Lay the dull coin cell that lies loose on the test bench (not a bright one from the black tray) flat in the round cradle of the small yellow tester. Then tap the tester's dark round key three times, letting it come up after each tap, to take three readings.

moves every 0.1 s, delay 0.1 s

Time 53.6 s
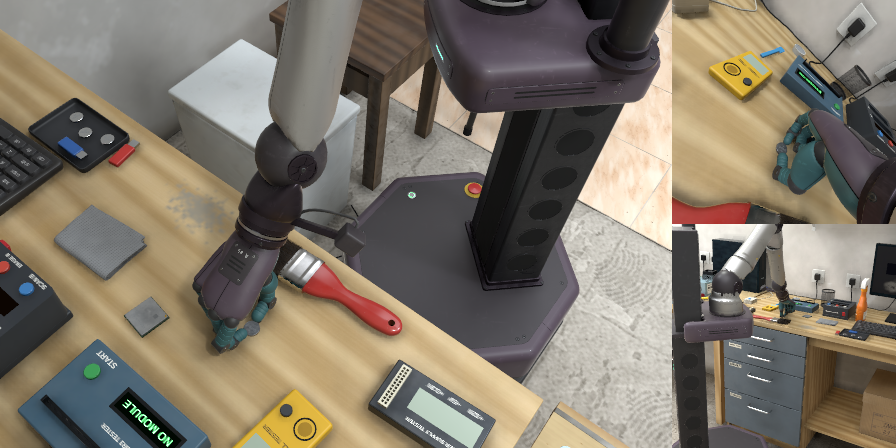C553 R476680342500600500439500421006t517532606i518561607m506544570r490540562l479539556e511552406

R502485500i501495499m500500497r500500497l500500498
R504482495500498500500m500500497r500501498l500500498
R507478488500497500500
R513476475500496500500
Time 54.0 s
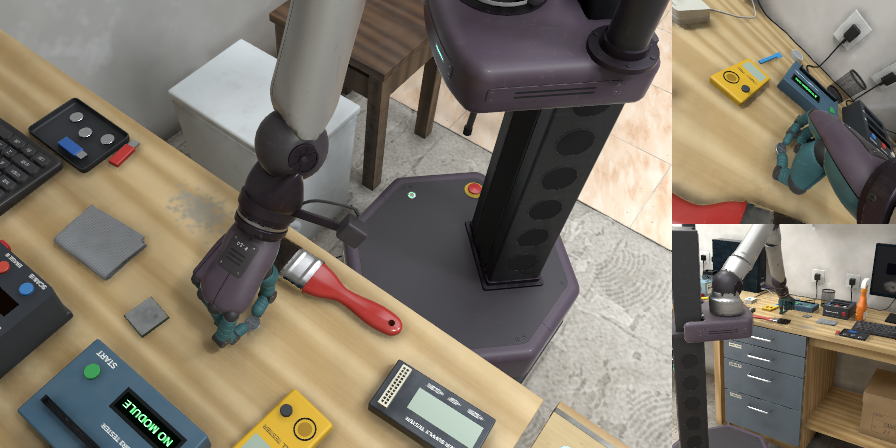C553 R477675341500600500440500420006t517532607i518561608m506544566r490541559l479540553e514549407

R520478463500495500500m500501499r499501499l500501499
R525483455500495500500
R527490452500494500500
R527497451500494500500
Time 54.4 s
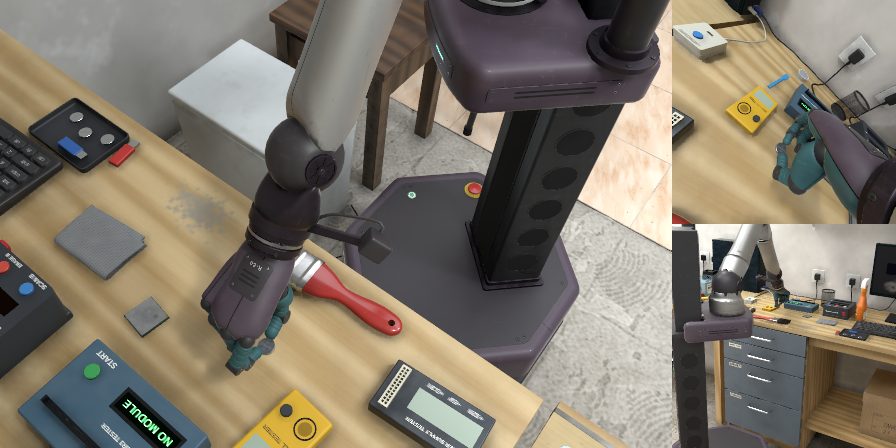C553 R483668329500600500444500417006t517532607i518561608m506544565r490542558l478541552e525547401

R526503452500494501500
R522508459500495501500
R517510470500496501500
R510508484
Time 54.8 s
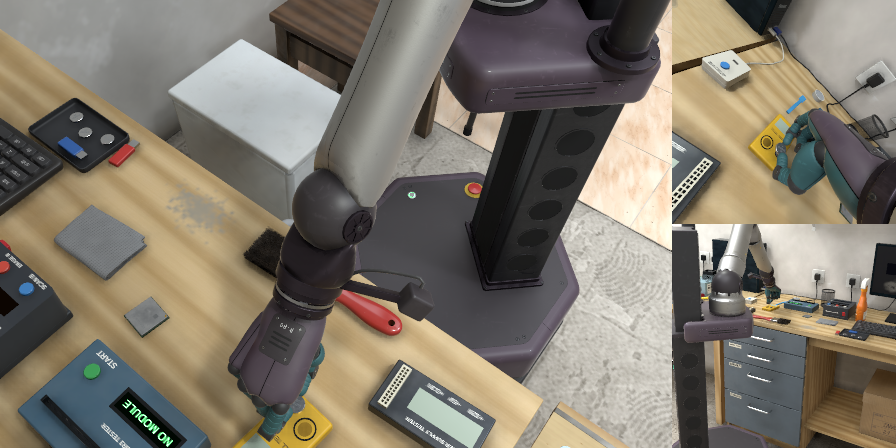C553 R492669313500600500450500413006t517532607i518561608m506545565r490542558l478541552e536552390

R505504494
hold
hold
hold
R500505501
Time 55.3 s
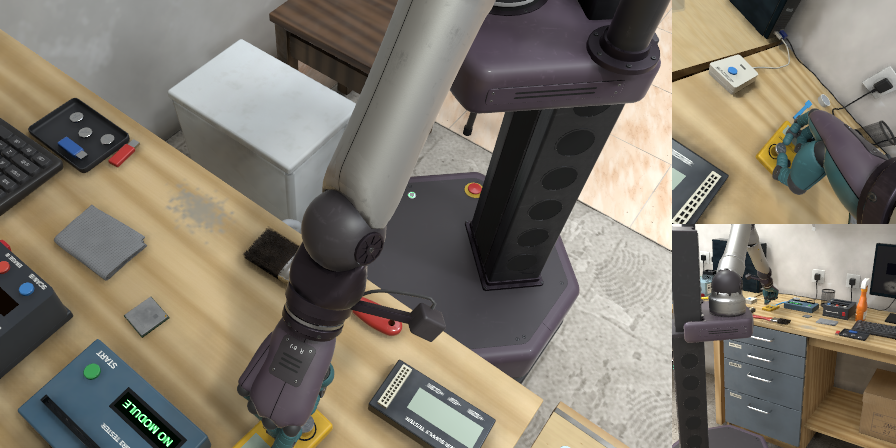C553 R493671310499600500451500413006t517532607i518561608m506545565r490542558l478541552e538555387

R500509501
R500512501
R500509501
R501506501
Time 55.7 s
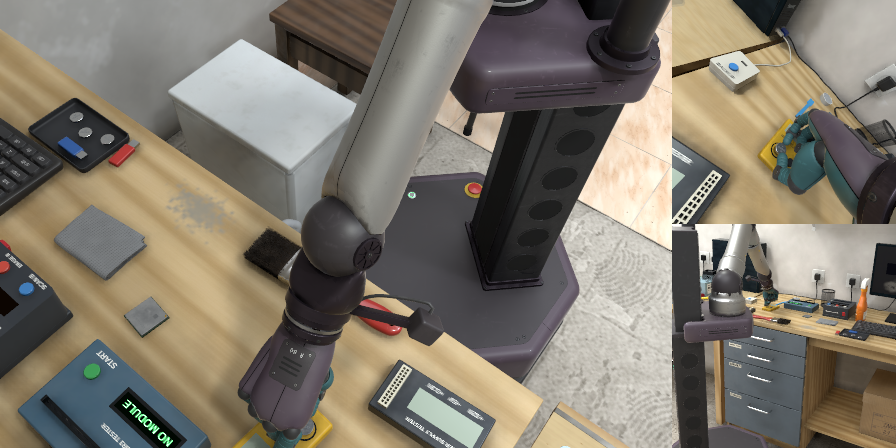C553 R493674310500600500451500413006t517532607i518561608m506545565r490542558l478541552e536557386

R501504501
hold
hold
hold
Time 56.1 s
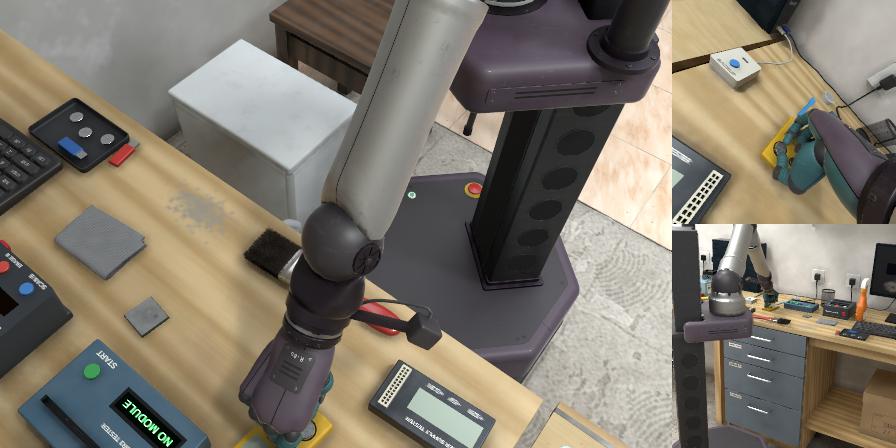C553 R493675310499600500451500413006t517532607i518560608m506545565r490542558l478541552e535558385

Rt500502499i500498499
Rt500501500i500499500
Rt500498500i500502500
Rt500495500i500505500
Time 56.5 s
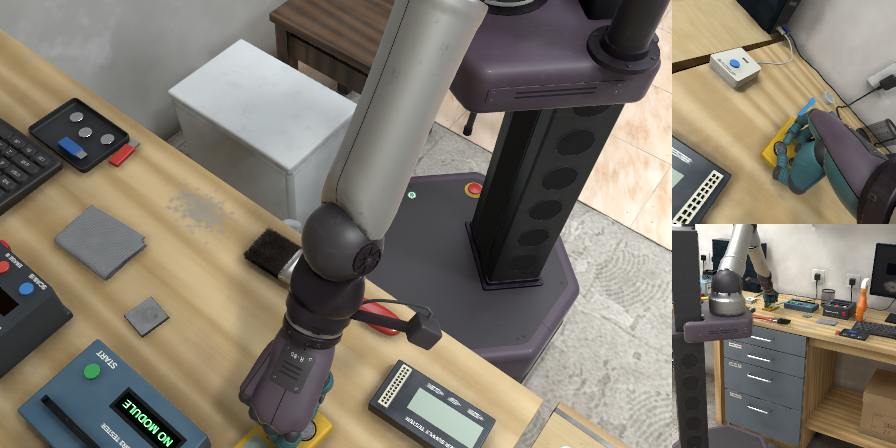C553 R493675310499600500451500413006t517531607i518561608m506545565r490542558l478541552e535558385

Rt500495500
hold
Rt500499500i499503500m500500501r500500501l500500501
Ri499503501
R500496501i499503501
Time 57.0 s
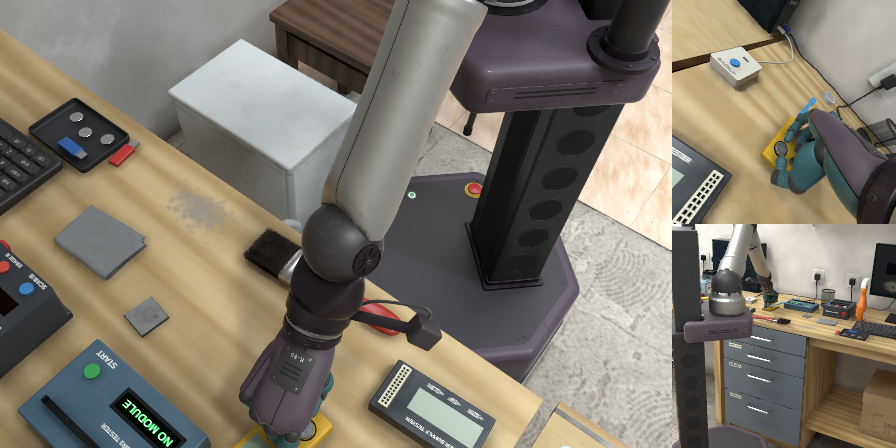C553 R493676310500600500451500413014t517527607i518566607m506545565r490542558l478541553e535558385

R500490501
R501485502497500501500
R501483503492499504500i500499500m500499504r500499503l501499502
R501483505486499507500m500500506r500498503l501499504
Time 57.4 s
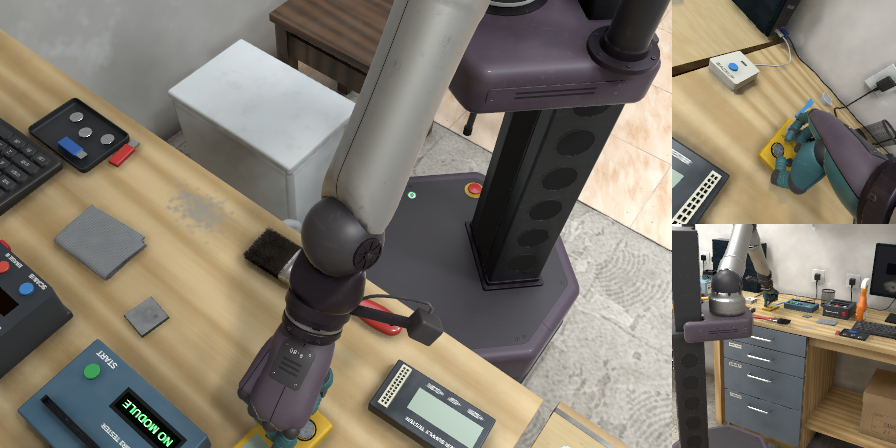C553 R493673310499600499451498413015t517527607i517568608m506544566r490542559l478541553e536557386

R500483506483500510500t500501500m500500506r500498504e451491534
R499483507482500510500m500500504r500499503l500499504e450497534
R499485508481500510500m500499503
R497487509481500510500r500500502
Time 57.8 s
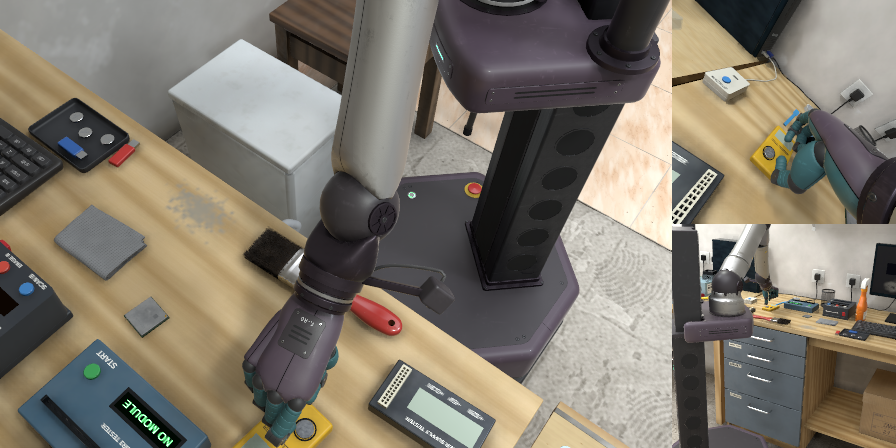C553 R492667311488597480453477415013t517527607i517567608m506544573r490539564l478539558e522553397

R497491510480500510500m500500501
R496494511481500510500r500501501
R495497513481499510500r500501501
R496498511485499508500
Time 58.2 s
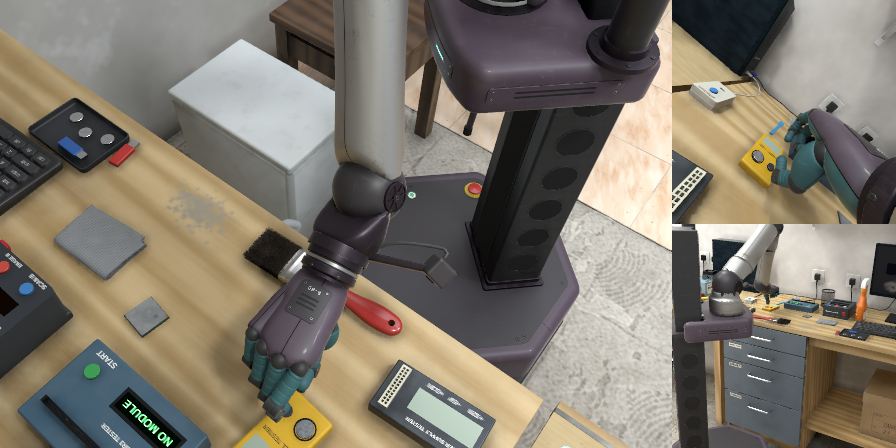C553 R490664313477588459457453423013t517528607i517567608m506543574r490540566l478539559e510556404

hold
R500500503
hold
hold
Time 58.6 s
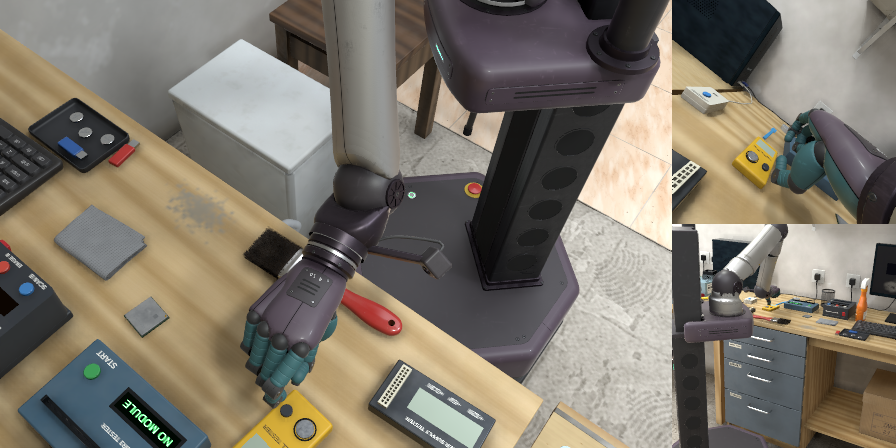C553 R489663315472582450461443428013t517528607i517567608m506543574r490540566l478539559e505560405

hold
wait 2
Rt512504503i500506503m500499504r500500501
Rt535523500i497534509m498509530r500500517l501498505
Rt545541489i504558501m497551551r496527548l497507528
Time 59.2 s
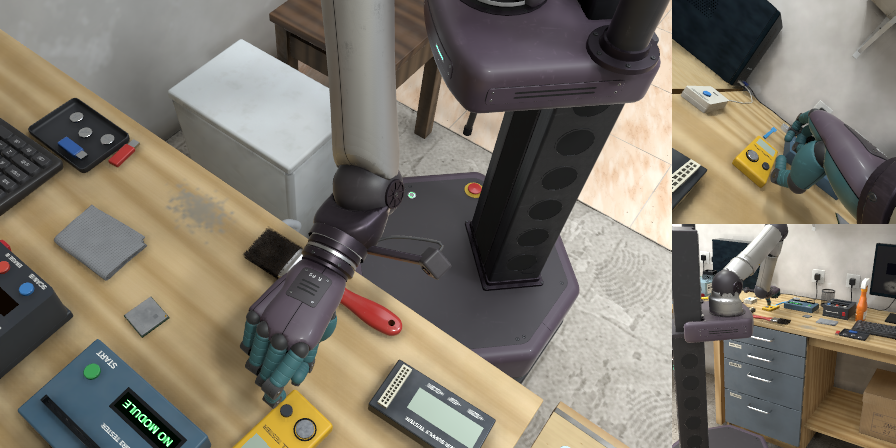C553 R489664315472582450461443428013t521528608i517569609m506543575r490540566l478539559e505560405

Rt534554474i508558489m498596530r492578545l487543544
Rt506553467i508535484m500591497r493596512l478576522
Rt489538475i506513490r497572482l484568498
Rt490518488i504508492m501515489r501524487l495532488
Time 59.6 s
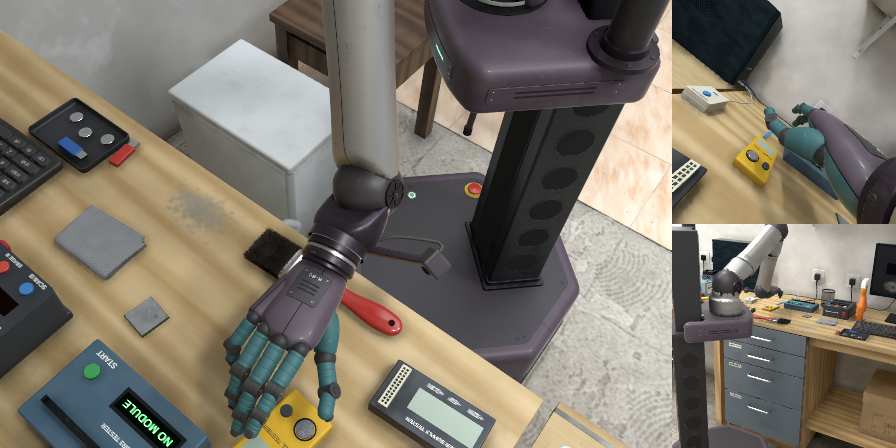C553 R489664315472582450461443428033t569585586i523635605m504632619r483613618l463581606e505560405

Rt495502500i499495506m501500500r501503498l499510493
Rt498485510i492466523m499465517r501479512l501497503
Rt490471514i491431528m500415504r503430511l507466513
Rt478460508i495426515m502409468r506408475l516430496
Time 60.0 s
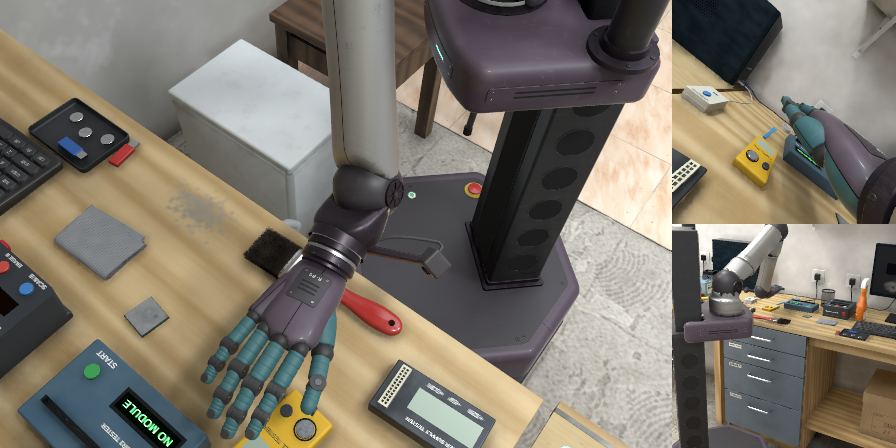C553 R489664315472582450461443428019t557598579i522628612m504636616r483632608l458615593e505560405

Rt469459496i500445500m503443452r506433450l517434465
Ri501474496m502483468r503476456l504463459
Rt487483497i500491498l505493474
Rt496495498i500495499m500499494r500500494l503501492
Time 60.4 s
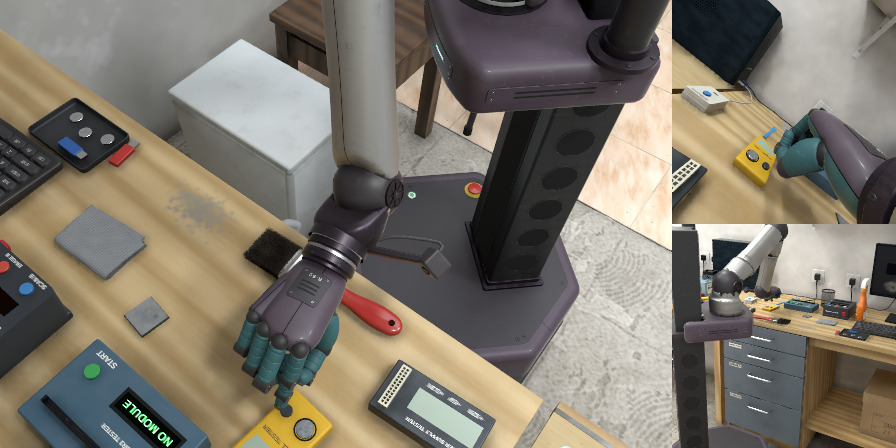C553 R489664315472582450461443428000t528551583i517552626m506544580r490540572l475538569e505560405

R500501501t498498499i500498499r500500498l501501496
R500510501t498498499i500498499
R499519501
R500524501t499499499i500498500
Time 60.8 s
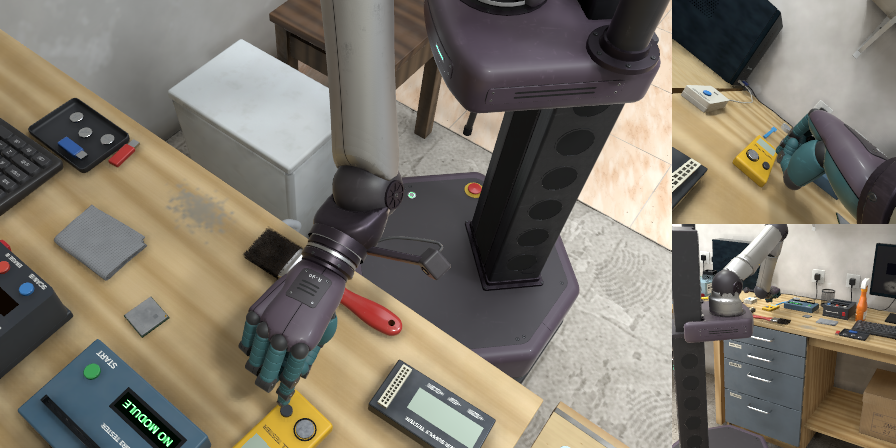C553 R489664315472582450461443428000t522545581i517548624m506543574r490540566l478539560e504561404

R500521501
R501513501i500499500
R501505501
Ri500501500
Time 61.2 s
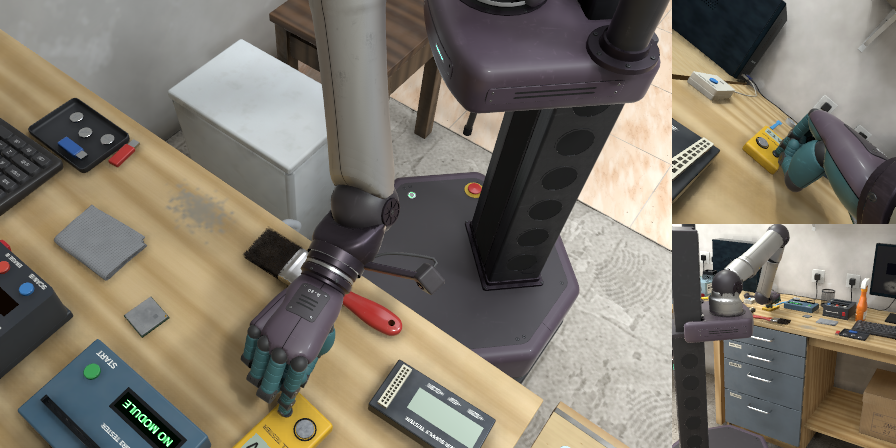C553 R489672315472582450461443428000t521544580i517547624m506543574r490540566l478539560e502567402

hold
hold
R501495501i500502501
R501489501i500501501
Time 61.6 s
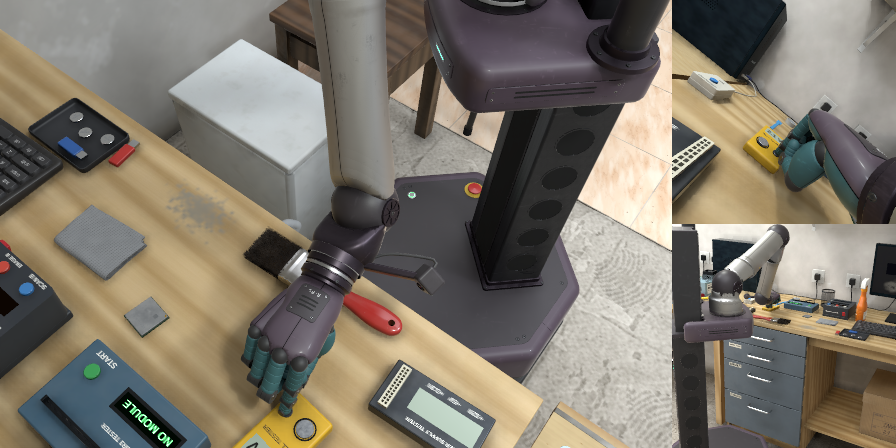C553 R489672315472582450461443428000t521544580i517547624m506543574r490540566l478539560e502567401

R501488501i499503501
R501493501i499501500
R501503501
R501511501i500499500
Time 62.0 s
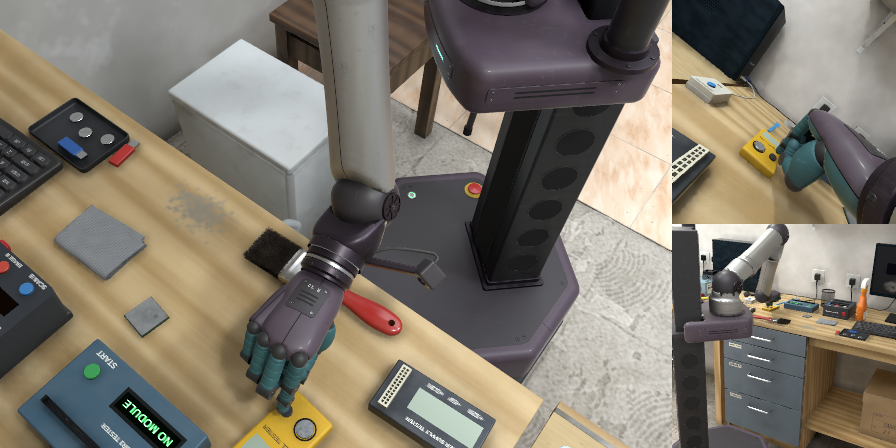C553 R489669315472582450461443428000t521544580i517549625m506543574r490540566l478539560e503565403

R501511501i500499500
R501504501
R501495501
R501489501
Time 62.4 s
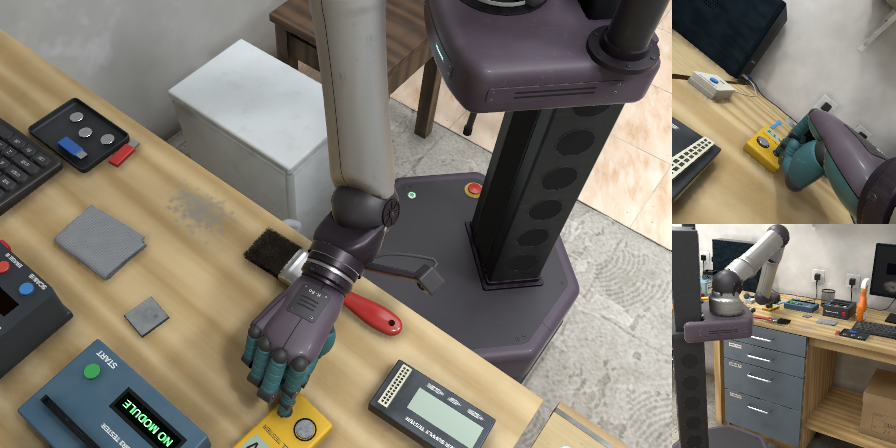C553 R489672315472582450461443428000t521544580i517548625m506543574r490540566l478539560e502567402

R500488500
R500493500
R500503501
R501511501
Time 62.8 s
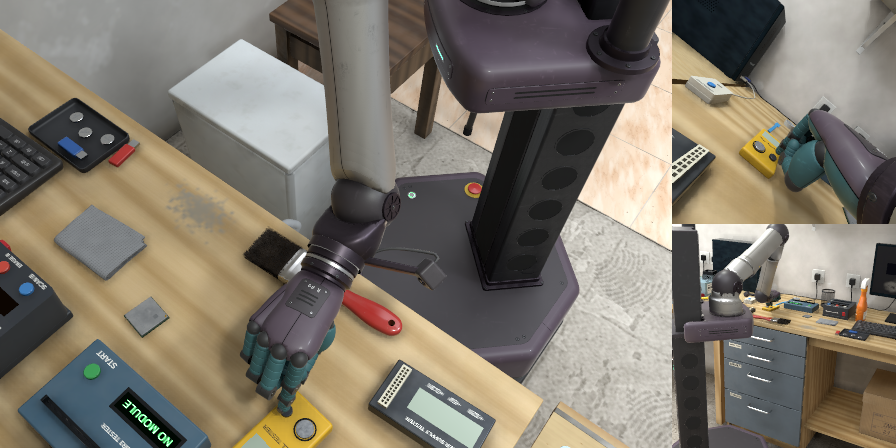C553 R489669315472582450461443428000t521544580i517548624m506543574r490540566l478539560e503565403

R501511501
hold
hold
hold
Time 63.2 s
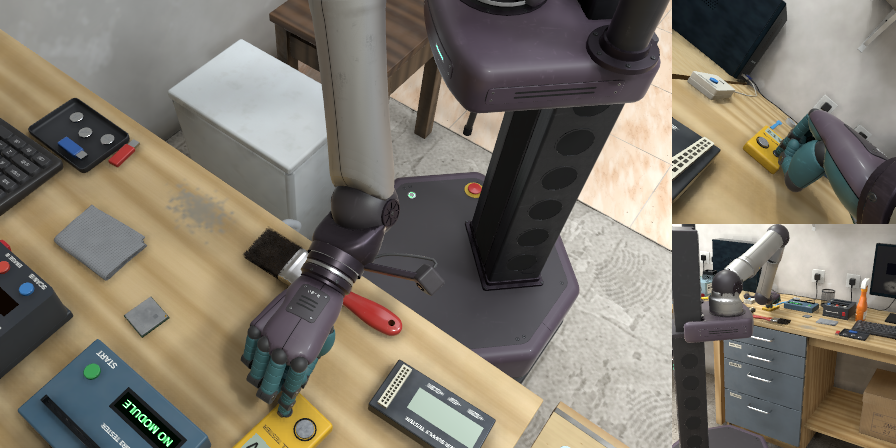C553 R489672315472582450461443428000t521544580i517548624m506543574r490540566l478539560e502567401

hold
R501490502
R502476503
R504457507
R508443513
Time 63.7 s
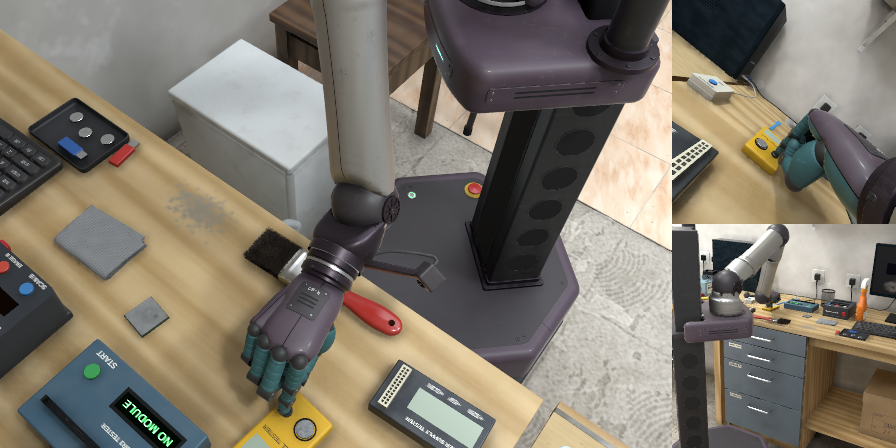C553 R489669315472582450461443428000t521544580i517548624m506543574r490540566l478539560e503565402

R512437521
R515439527
R517449529
R515462528
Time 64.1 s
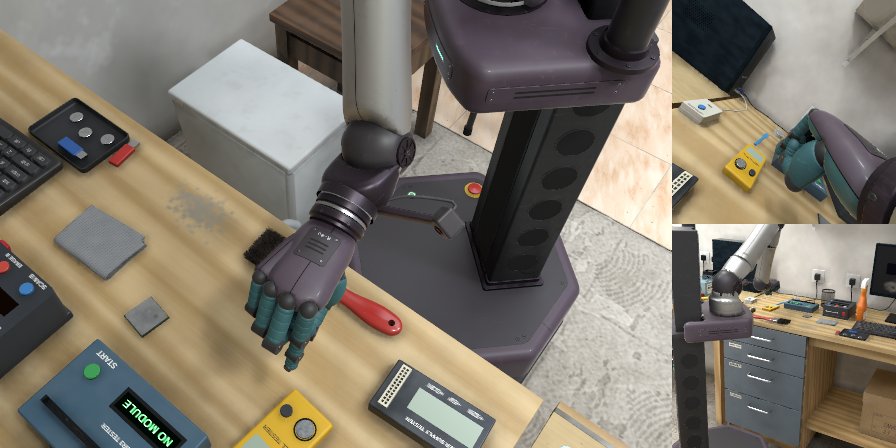C553 R492650321472582450461443428000t521544580i517548624m506543574r490540566l478539560e511547413

R511478519
R506490510
hold
hold
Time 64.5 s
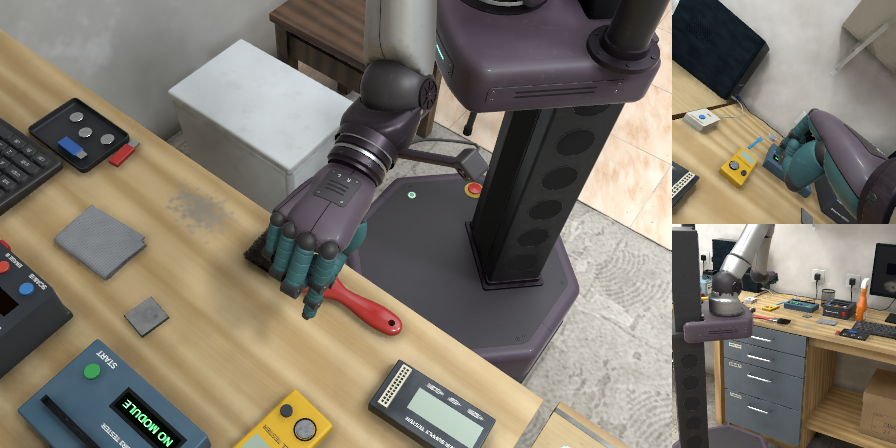C553 R496640328472582450461443428000t521544580i517548624m506543574r490540566l478539560e518538421

hold
hold
hold
hold
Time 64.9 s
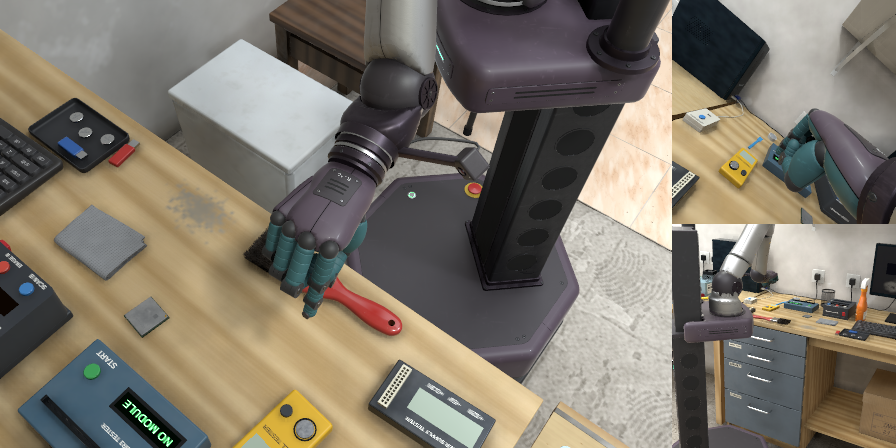C553 R496640328472582450461443428000t521544580i517548624m506543574r490540566l478539560e518538421

hold
hold
hold
hold
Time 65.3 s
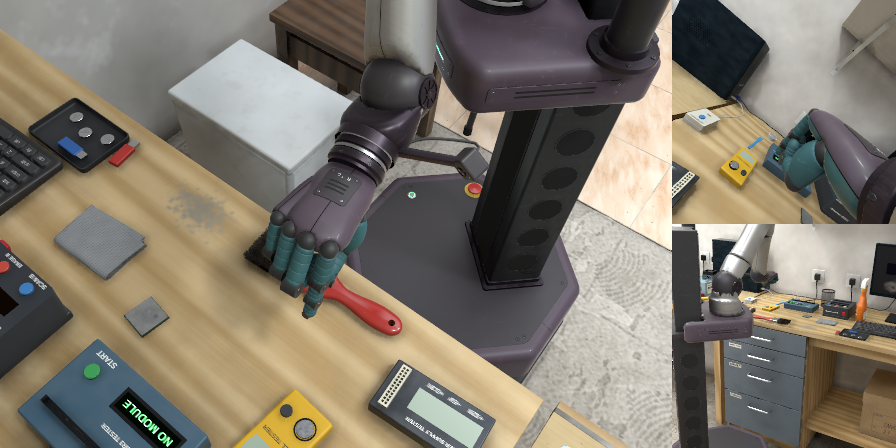C553 R496640328472582450461443428000t521544580i517548624m506543574r490540566l478539560e518538421

done
